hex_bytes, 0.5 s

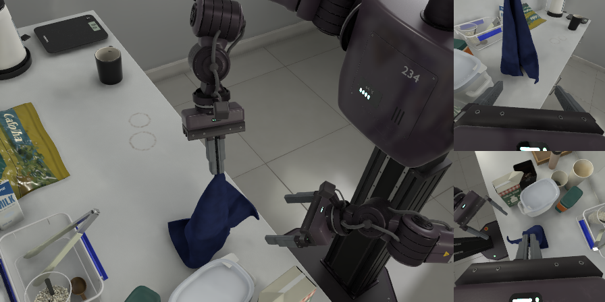R 31 691 596, 12 91 -40, -95 0 -30, 4. L 181 833 579, -74 57 34, 42 0 91, 110. Camera 979, 5 73 68, 100 -7 0

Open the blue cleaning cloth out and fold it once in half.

80481B80089C8066B1FFF800800800800800800000
